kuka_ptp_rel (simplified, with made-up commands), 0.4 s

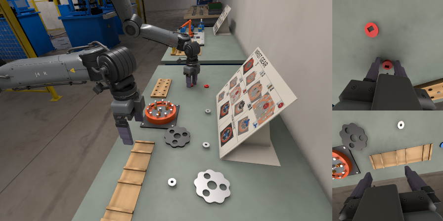R joints -24 13 -15 123 44 -98 -24, 270 -255 157, 0 0 -100, 0 -100 0, 94. L joints 4 15 0 71 -45 -69 5, 416 315 14, 0 0 -100, -60 -80 0, 42. Torso joints 680. Base. Camera 465 -614 506, -19 78 -59, 98 18 -7

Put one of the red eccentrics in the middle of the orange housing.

L: PTP_REL {A1 0.03, A2 -0.05, A3 0.06, A4 0.06, A5 -0.08, A6 -0.13, A7 0.05}
L: GRIP(4.9)
